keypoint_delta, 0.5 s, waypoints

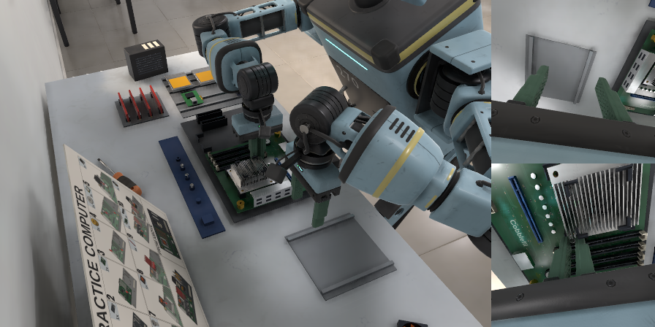R 17 668 785, 0 100 0, -92 0 -39, 8. L 105 578 527, 0 100 0, -40 0 91, 67. Base. Camera 732, -1 66 75, 100 2 0

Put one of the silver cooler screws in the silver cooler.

R499503501497501496506501500 L500500500 B500500500
